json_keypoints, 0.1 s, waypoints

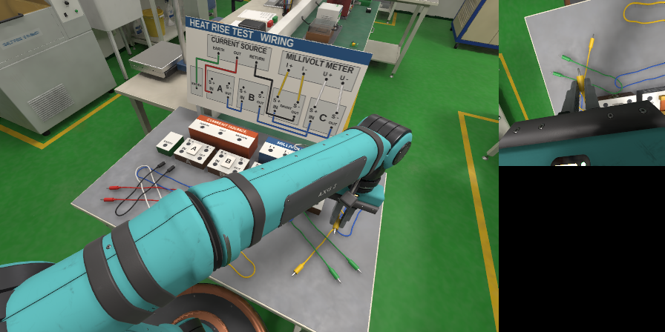R 382 -327 962, -24 5 -97, 19 98 1, 11. Camera 67 -167 1484, 64 13 -76, 21 -98 2
{"arm": {"points": [410.7, -333.7, 1078.7, 379.3, -342.7, 962.2, 385.2, -311.9, 962.4]}}

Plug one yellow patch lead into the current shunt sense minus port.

{"arm": {"points": [389.5, -375.8, 1182.2, 391.8, -386.0, 1062.3, 394.2, -366.2, 1062.3]}}
